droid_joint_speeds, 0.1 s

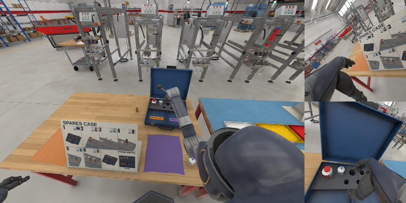R joints 40 38 -27 76 1 -70 52, 610 -439 144, 30 14 -94, 53 -85 4, 62, tips 15 8 124, 24 86 125, 6 85 125, -10 40 66, -22 39 60. L joints 38 5 17 141 40 -105 -30, 338 325 241, 26 0 -97, -97 0 -26, 96, tips 15 12 123, 21 -106 124, 4 -106 125, -13 -107 122, -28 -104 102. Torso joints 636. Base. Head -28 42. Camera 107 -40 704, 65 -35 -67, -47 -88 0

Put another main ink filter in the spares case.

[0.35, -0.54, 0.01, 0.83, 0.15, -0.28, -0.49, 0.33, 0.000, 0.000, 0.000, 0.000, 0.000, 0.000, 0.000, 0.000, 0.000, 0.000, 0.000, 0.000, 0.000, 0.000, 0.000, 0.00, 0.00, 0.00, -0.01, 0.00, 0.00, 0.00, 0.00, 0.000, 0.000, 0.000, 0.000, 0.000, 0.000, 0.000, 0.000, 0.000, 0.000, 0.000, 0.000, 0.000, 0.000, 0.000, 0.001, 0.000, 0.000, 0.00, 0.00, 0.00]
